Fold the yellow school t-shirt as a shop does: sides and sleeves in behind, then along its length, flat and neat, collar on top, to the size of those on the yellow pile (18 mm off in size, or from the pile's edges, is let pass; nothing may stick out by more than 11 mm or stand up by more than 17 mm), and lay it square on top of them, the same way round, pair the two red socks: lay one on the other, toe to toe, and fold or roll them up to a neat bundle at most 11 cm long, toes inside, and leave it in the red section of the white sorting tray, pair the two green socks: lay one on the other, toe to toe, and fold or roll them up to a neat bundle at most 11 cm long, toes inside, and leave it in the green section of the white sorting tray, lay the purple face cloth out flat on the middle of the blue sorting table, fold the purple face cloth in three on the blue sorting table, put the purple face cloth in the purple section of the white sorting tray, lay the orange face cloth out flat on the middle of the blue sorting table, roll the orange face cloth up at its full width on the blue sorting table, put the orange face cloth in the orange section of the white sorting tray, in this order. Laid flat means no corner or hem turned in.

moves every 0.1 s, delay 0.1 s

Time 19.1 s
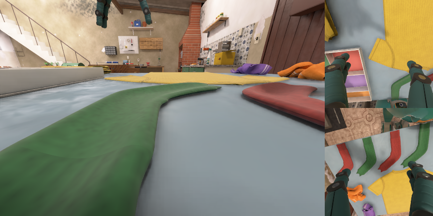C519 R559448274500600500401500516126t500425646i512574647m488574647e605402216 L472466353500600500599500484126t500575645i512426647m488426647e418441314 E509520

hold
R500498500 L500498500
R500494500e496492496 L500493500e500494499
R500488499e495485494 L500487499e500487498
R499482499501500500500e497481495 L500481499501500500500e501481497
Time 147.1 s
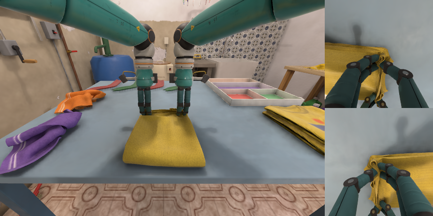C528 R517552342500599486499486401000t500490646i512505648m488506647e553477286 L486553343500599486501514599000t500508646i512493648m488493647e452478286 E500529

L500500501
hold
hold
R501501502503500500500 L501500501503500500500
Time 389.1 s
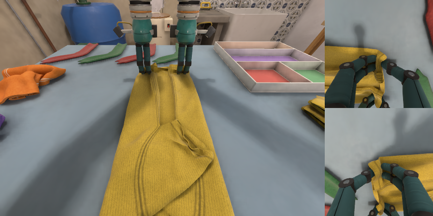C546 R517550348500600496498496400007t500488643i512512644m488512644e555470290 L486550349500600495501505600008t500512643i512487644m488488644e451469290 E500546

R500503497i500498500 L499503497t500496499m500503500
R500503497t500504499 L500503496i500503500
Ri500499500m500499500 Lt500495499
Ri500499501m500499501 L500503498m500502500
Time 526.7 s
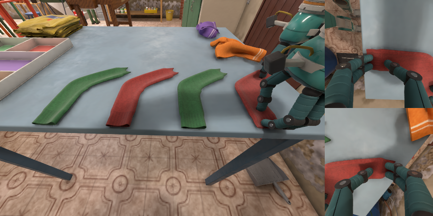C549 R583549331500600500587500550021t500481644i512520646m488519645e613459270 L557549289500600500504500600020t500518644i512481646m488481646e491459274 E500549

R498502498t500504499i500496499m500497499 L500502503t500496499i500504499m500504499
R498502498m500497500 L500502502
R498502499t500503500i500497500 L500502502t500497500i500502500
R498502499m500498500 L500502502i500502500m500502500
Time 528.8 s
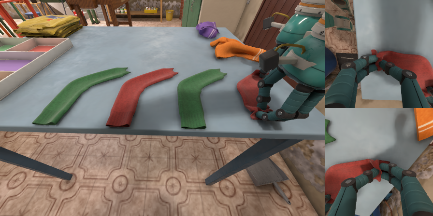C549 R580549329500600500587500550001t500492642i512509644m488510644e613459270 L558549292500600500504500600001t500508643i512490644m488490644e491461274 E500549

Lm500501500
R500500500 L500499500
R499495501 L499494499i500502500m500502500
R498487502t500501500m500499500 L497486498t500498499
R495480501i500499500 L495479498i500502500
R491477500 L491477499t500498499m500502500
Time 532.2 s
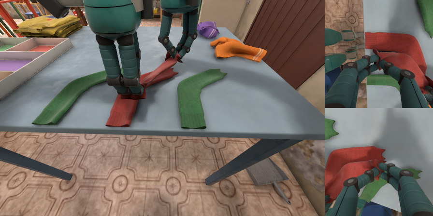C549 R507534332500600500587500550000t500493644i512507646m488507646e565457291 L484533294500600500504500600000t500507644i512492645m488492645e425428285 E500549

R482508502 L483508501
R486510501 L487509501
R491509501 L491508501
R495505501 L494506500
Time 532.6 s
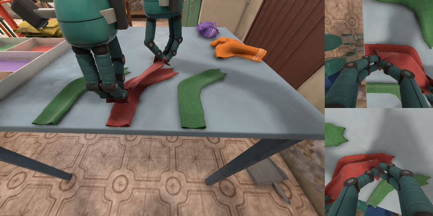C549 R500537332500600500587500550000t500493644i512507646m488507646e559460291 L477536295499600500504500600000t500507644i512492645m488492645e421430284 E500549

hold
R500501500
hold
hold
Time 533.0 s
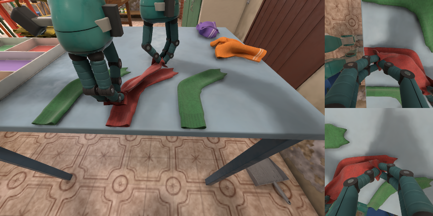C549 R499538333500600500587500550000t500493644i512507646m488507646e558461291 L476537295499600500504500600000t500507644i512492645m488492645e420431284 E500549

hold
R498499502 L498500502
R496498504 L496500504
R495499505500501500500 L494501504500499499500
R496500504 L495502503
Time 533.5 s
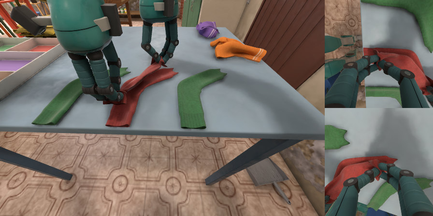C549 R498538334500600500587500550000t500493644i512507646m488507646e556461291 L475538296499600500504500600000t500507644i512492645m488492645e419431284 E500549

R498504502 L497505501
R500507500 L500508500
R502509499 L502510500
R502509498 L502510499
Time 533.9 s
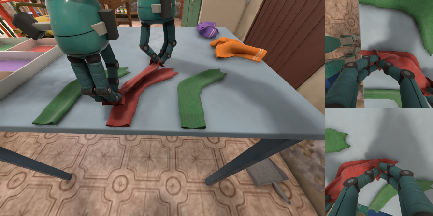C549 R497540334500600500587500549000t500493644i512507646m488507646e555463291 L474540296500600500503500600000t500507644i512492645m488492645e419433285 E500549

R503509497 L503509499
R503509497 L504508499
R504508497 L504507498e508502503
R505508497 L503507497
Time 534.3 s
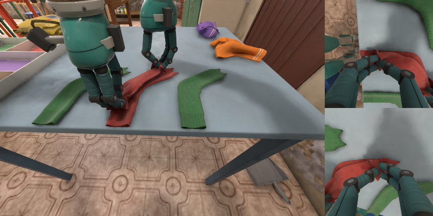C549 R498544333500600500587500549000t500493644i512507646m488507646e557464291 L475544296500600500503500600000t500507644i512492645m488492645e421435286 E500549

R505508499 L503507498
R503507499 L503506498
R502506499 L502505499
R501504499 L501504500
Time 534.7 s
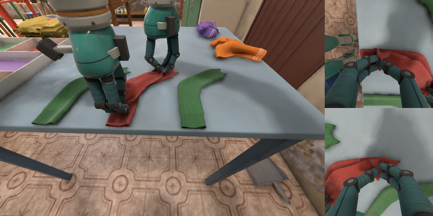C549 R500547333500600500587500549000t500493644i512507646m488507646e558466291 L477546295500600500503500600000t500507644i512492645m488492645e423436287 E500549

L501503500
hold
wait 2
R499500500 L499500501
R498500500 L499499502
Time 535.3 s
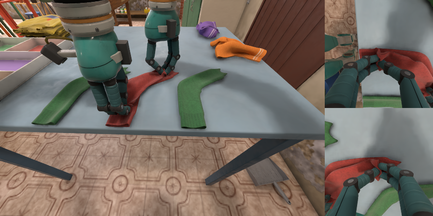C549 R500547332500600500587500549000t500493644i512507646m488507646e558466291 L477547295500600500503500600000t500507644i512492645m488492645e423437287 E500549

R497500500 L498499503
hold
Rt500502499i500498499m500498499 L499500500t500499500i500501500m500501500
R502500501t500497500i500503500m500502500 L500501498t500505501i500496501m500496501
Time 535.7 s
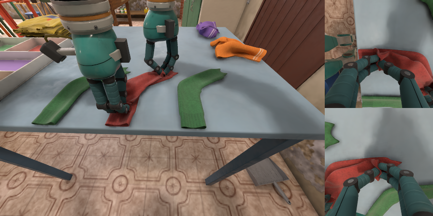C549 R499547332500600500587500549000t500493644i512507646m488507646e557466291 L476547296500600500503500600000t500507644i512492645m488492645e423437287 E500549

R503500502t500491501i500507501m500507501 L500501498t500509501i500493501m500493501
R503500502t500493501i500506501m500506501 L500500497t500508501i500494501m500494501
R502500502t500491501i500508501m500508501 L500500497t500508501i500493501m500493501
R502500501t500495501i500505500m500505500 L501500497
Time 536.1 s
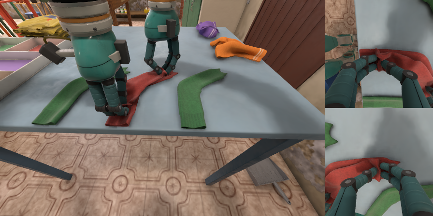C549 R500547333500600500587500549010t500486645i512513646m488513647e558466291 L476547295500600500503500600011t500515645i512486646m488487646e423437287 E500549

R502500501t500494500i500507500m500506500 L501500497t500505500i500494500m500494500
R503500501i500504500 L500500497t500504500m500496500
R503500501t500495500i500506500m500506500 L500500497t500505500i500495500m500495500
R502500501i500504500 L500500498i500496500m500496500
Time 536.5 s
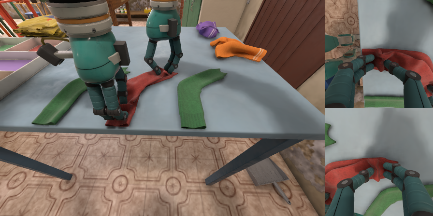C549 R501547334500600500587500549022t500480645i512519647m488519647e559466291 L476547293500600500503500600023t500521645i512481646m488481646e423437287 E500549

R501500502t500495500i500505500m500506500 L500500498t500505500i500495500m500495500
R501500502m500504500 L499500498
L499500498
R501499500
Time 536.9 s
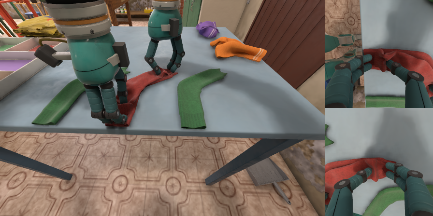C549 R502547334500600500587500549032t500475645i512524647m488525647e559466291 L476547293500600500503500600033t500526645i512476647m488476647e423436287 E500549

R501498500 L500498500
R501495500 L500495500
R500492500 L500493500
R500490500e500491500 L500491499
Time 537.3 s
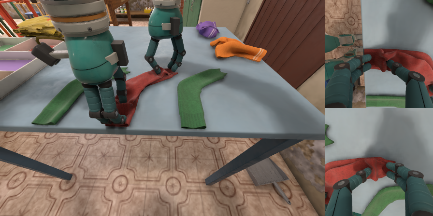C549 R502546334500600500587500549033t500474645i512525647m488525647e559465291 L476546292500600500503500600034t500526645i512475647m488475647e422435286 E500549

R500488500 L500488499
R501485500 L500485500
R500486499 L500485501
R500487500 L501486501
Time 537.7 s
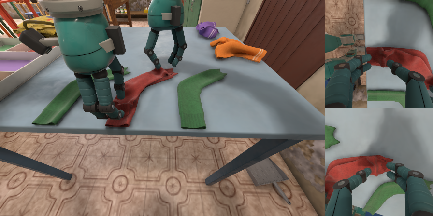C549 R503540334500600500587500549034t500474645i512525647m488525647e560461291 L476541292500600500503500600034t500526645i512475647m488475647e421432285 E500549

R500492500 L501492500
hold
hold
hold
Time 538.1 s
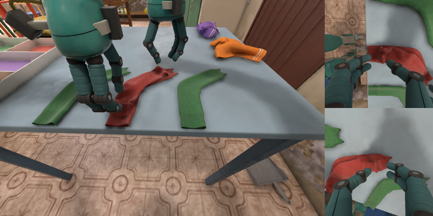C549 R503538334500600500587500549034t500474645i512525647m488525647e560460291 L476538292500600500503500600034t500526645i512475647m488475647e420430284 E500549

R498502499t500504500i500495500m500495500 L499502502t500495500i500505500m500505500
R497504498 L499504504
R496507497t500504500i500495500m500495500 L500506505t500495500i500505500m500505500
R496509497t500504500i500496500m500495500 L500508506t500498500i500501500m500501500
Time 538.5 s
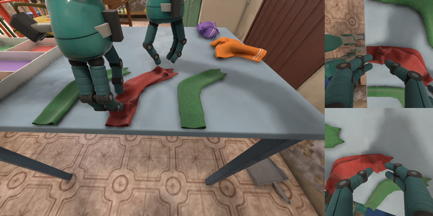C549 R501539333500600500587500549025t500478645i512520647m488521647e560460291 L476539294500600500503500600025t500522645i512479647m488480647e420432285 E500549

R496510498i500498499m500497499 L500510505t500497499i500503499m500503499
R497510499500499500500i500498500m500498500 L499510503t500498500i500503500m500503500
R499510500t500502500i500498500m500498500 L499510501i500502500m500502500
R499510500t500505498i500496499m500496499 L499509500t500495499i500503499m500504499e505504502
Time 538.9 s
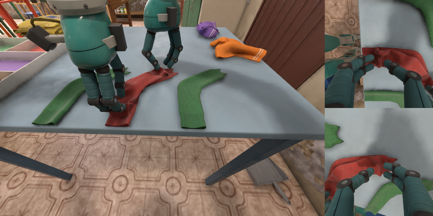C549 R500544333500600500587500550020t500481645i512518646m488518647e558463291 L476543295500600500503500600020t500519645i512482646m488482646e421435286 E500549

R500509500t500501500i500499500m500499500 L500508500t500499500i500501500m500501500
R501507500i500501500m500501500 L500507500t500496499i500503499m500503499
R501506500 L500506500t500502501i500499501m500499501
R500504501t500499501 L499504500
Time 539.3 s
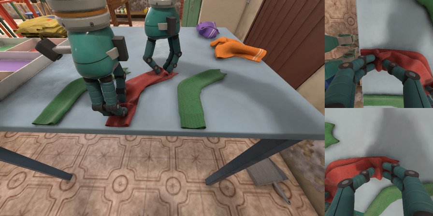C549 R500547333500600500587500550017t500482645i512517646m488517646e558465291 L476547295500600500503500600015t500516645i512484646m488484646e422436287 E500549

hold
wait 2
R500501500 L500500500
L500501500
R500502500 L500502500
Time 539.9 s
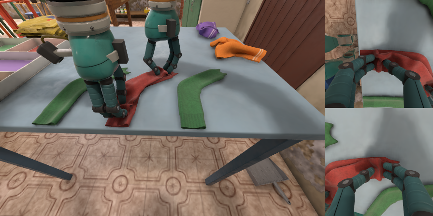C549 R500548333500600500587500550019t500482646i512517646m488517646e557466291 L476547295500600500503500600019t500518645i512483647m488483647e422437287 E500549

R500502500 L500502500
R500502500 L500502500
R500502500 L500502500
R501502500t500497499i500502500m500502500 Lt500502500i500498500m500498500
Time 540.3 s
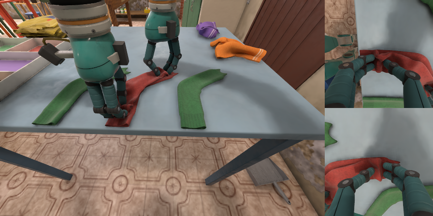C549 R500548333500600500587500550018t500482646i512517646m488517646e557466291 L476548295500600500503500600019t500518645i512483647m488483647e423437287 E500549

R501502501t500497500 L500502499
R502502501t500495500i500504501m500505501 L500502498t500505500i500497500m500495500
R502501501t500495501i500504501m500505501 L500501497i500497500m500495500
R502501501t500494501i500506501m500507501 Lt500506500i500494500m500493500
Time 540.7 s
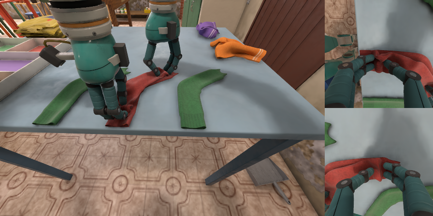C549 R501548333500600500587500550021t500480645i512518646m488518646e557466291 L476548295500600500503500600021t500520645i512482646m488482646e423438287 E500549

R502502501t500494501i500506501m500507501 L500501498t500506500i500494500m500494500
R502502501t500493500i500508500m500508500 L500501498t500507500i500493500m500493500
R502501501t500493500i500507500m500507500 L500501498t500506501i500494501m500494501
R503501502t500493500i500508500m500508500 Lt500507501i500493501m500493501
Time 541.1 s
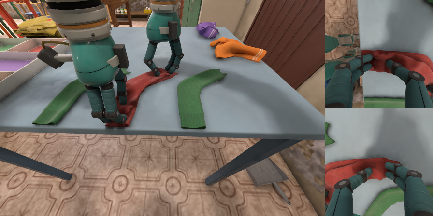C549 R501548334500600500587500550030t500476645i512522646m488523646e558466291 L476548294500600500503500600032t500525645i512477646m488476646e423437287 E500549

Rt500494501i500507501 L499501498i500498500
R502501501t500494501i500507501m500506501 L499501498t500507501i500499500m500492500
R502501501t500497500i500503500m500502500 L499501498t500506501
Rt500497500i500503500m500502500 L499501498t500507500i500497500m500493500
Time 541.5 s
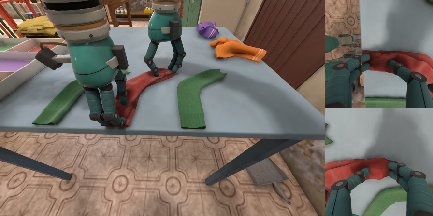C549 R502548334500600500587500550044t500470645i512530647m488531647e558466291 L476548293500600500503500600042t500531645i512472647m488470646e423437287 E500549

R501502501t500501500i500499500m500498500 Lm500497500
Rt500503500i500498500m500497500 L500501499t500505500
R501501500t500507499i500496499m500495499 Lt500503501m500500501
Rt500508499i500495499m500494499 L500501500t500501501i500498500m500501501
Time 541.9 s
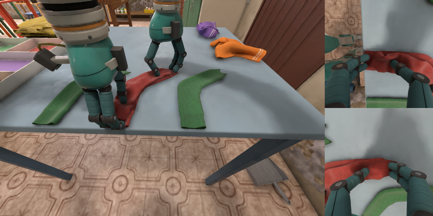C549 R503548334500600500587500550042t500470645i512528646m488530647e559466291 L476548292500600500503500600050t500535645i512471646m488466646e423437287 E500549

Ri500495499 Lt500500501m500502501
Rt500503500i500497500 Lt500499500m500502500
Lt500499501m500502500
Ri500499501 Lt500498501m500502500
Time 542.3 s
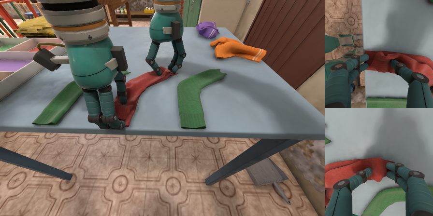C549 R503548334500600500587500550031t500476644i512524646m488525646e559466291 L476548292500600501503499600048t500534646i512469646m488469647e423437287 E500549

Rt500500501i500500501m500500501 Lt500497501i500499501m500502500
R501501501t500499501 L500500500499501501500t500497500i500500501m500502500
R501500501499500501500t500498501i500501501m500501501 L499496500i500501500
R503499502499500502500t500498500i500502500 L500491500t500493499i500506500m500506500
R504499502499500503500t500498500 L500485500t500496499i500502500m500502500
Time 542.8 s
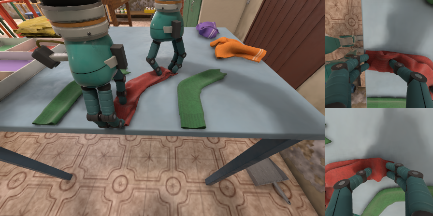C549 R503548335499600499587502550033t500474645i512524646m488525647e560466291 L476546292499600500504500600043t500531646i512471647m488471647e423436286 E500549

R504499501i500502500 L499483499t500493498i500505499m500505499
R504499501499501502500 L496483498t500498499i500502499m500502499
R503500502i500500501 L492485497t500496499i500504499m500504499
R503501502499500501500 L487486496t500500501i500501500m500501500
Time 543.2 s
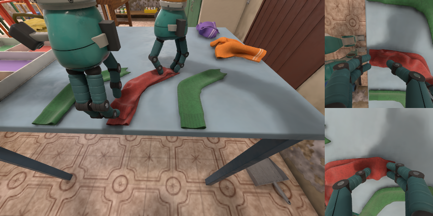C549 R505548335496600498587505549035t500473645i512525646m488525647e562466291 L474540291499600500504500600034t500526645i512474646m488475646e420432285 E500549

R503501502 L485487497t500497500i500503500m500503500
R504501502 L484489498t500501501i500500501m500499501
R504501502 L485491498
R504500502i500501500 L485493498
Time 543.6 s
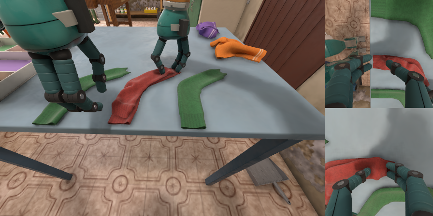C549 R506548336495600498587505550034t500473645i512524647m488525647e563467291 L467534290500600500504500600032t500525645i512476647m488476647e412427280 E500549

R505501502 L485494498m500499500
R504501502 L484495498t500501500e487493491
R503502502 L484495498
R503502502i500502500 L485497499
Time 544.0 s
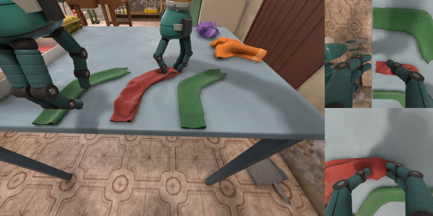C549 R508548337495600497587506550034t500473645i512523646m488525647e564467291 L461531289500600500504500600034t500526646i512475647m488475647e405424276 E500549

Rm500499500 L487498500
R502502501i500503500 L490500500
L494500500
Ri500503501
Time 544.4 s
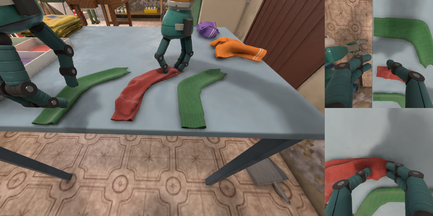C549 R509548337495600498587505550034t500473645i512524646m488524647e564467291 L456531289500600500504500600034t500526646i512475647m488475647e401424273 E500549

Ri500503501m500501500
hold
hold
hold
Ri500504502m500501500
R500502500
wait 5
R500500500
R500499501i500505502
R500497500
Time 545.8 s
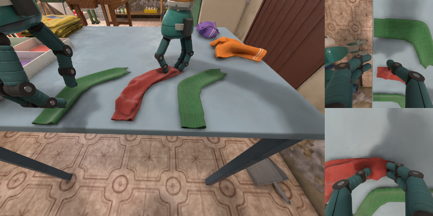C549 R509548337495600498587505550035t500473645i512525647m488525646e564467291 L456531289499600500504500600034t500526646i512475647m488475647e402424273 E500549

R500494499
R500493500i500502500
R501494500i500498499
R503496501500500499500i500497498
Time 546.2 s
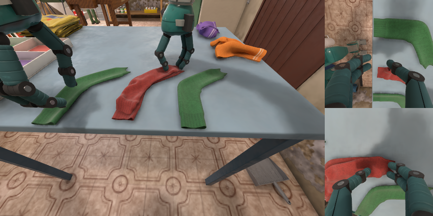C549 R509545337495600498587505550037t500473645i512529648m488525646e565465291 L456531289499600500504500600034t500526646i512475647m488475647e401424273 E500549

R505497503i500497499
R506498505
R507499505
R507500504
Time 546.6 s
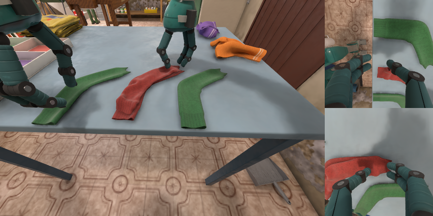C549 R511544339496600498587505550035t500473645i512526647m488525646e566465291 L456531289499600500504500600034t500526646i512475647m488475647e401424273 E500549

R507500504
R506502503
R504503502
R502505501
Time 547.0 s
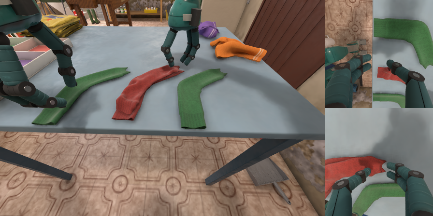C549 R514544340496600498587505550035t500473645i512525647m488525646e567465291 L456531289499600500504500600034t500526646i512475647m488475647e401424273 E500549

R501506501
R500507500
R499505500
R499504500
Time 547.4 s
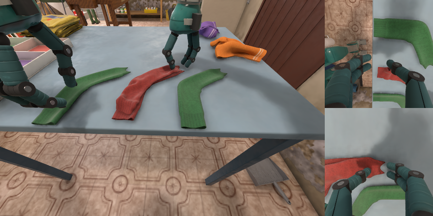C549 R514547340496600498587505550035t500473645i512525647m488525646e566467291 L456531289499600500504500600034t500526646i512475647m488475647e401424273 E500549

R500503500
R500502500
R500501500
hold
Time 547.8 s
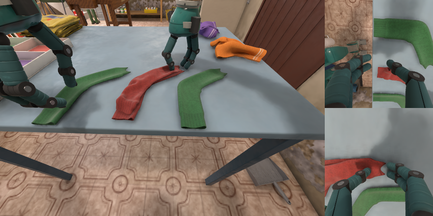C549 R514548340496600498587505550035t500473645i512525647m488525646e566467291 L456531289499600500504500600034t500526646i512475647m488475647e401424273 E500549

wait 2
R500501500
R500502500
R500503500
R500503500
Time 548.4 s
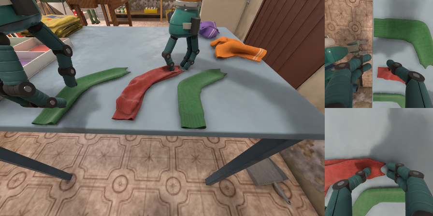C549 R514548341496600498587505550035t500473645i512525647m488525646e566468291 L456531289499600500504500600034t500526646i512475647m488475647e401424273 E500549

hold
Rt500501501
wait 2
R500503500
hold
Rt500502500i500497500m500498500
R499503499t500504499
R498503499t500508498i500495499m500495499
R498503499t500509498i500494499m500495499
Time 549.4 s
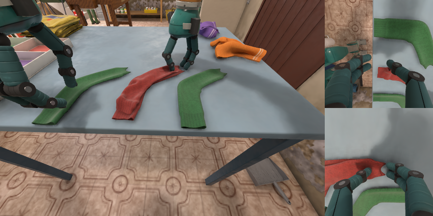C549 R514548340496600498587505550032t500475646i512524647m488524646e566468291 L456531289499600500504500600034t500526646i512475647m488475647e402424274 E500549

R499502499t500507498m500495499
R499502499t500505499i500495499m500496499
R499502499t500504499i500496499m500496499
R498502498
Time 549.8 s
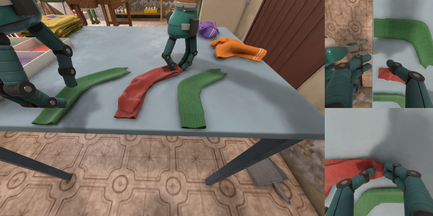C549 R513549340496600498587505550017t500484643i512518645m488518645e565468291 L456531289499600500504500600034t500526646i512475647m488475647e401424273 E500549

R498502498t500503500i500498500m500497500
R498503499i500498500
R498503499t500502500i500498500m500498500
Rt500502500i500498500m500498500
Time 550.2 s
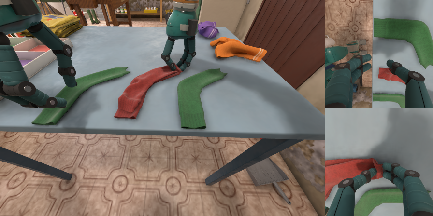C549 R512549339496600498587505550011t500488643i512515645m488516645e565468291 L456531289499600500504500600034t500526646i512475647m488475647e401424273 E500549

R498503499i500498500m500498500
R498503498i500498500m500498500
R498503498t500501501i500498500m500498500
R498503499i500498500m500498500
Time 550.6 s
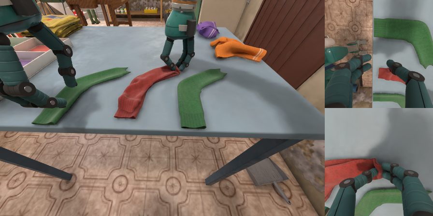C549 R511549339496600498587505550006t500490642i512513645m488514645e564468291 L456531289499600500504500600034t500526646i512475647m488475647e401424273 E500549

R498503498t500501501i500498500m500498500
Ri500498500m500498500
R499502499t500500501i500497500m500497500
Rt500500501
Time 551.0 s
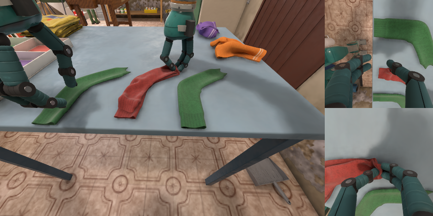C549 R510549339496600498587505549002t500493642i512511645m488512645e564468291 L456531289499600500504500600034t500526646i512475647m488475647e401424273 E500549

Rt500501500
R500503500i500497499m500497499
Rt500501500
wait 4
R500499500
R499497499500500499500
R498494498501500498500
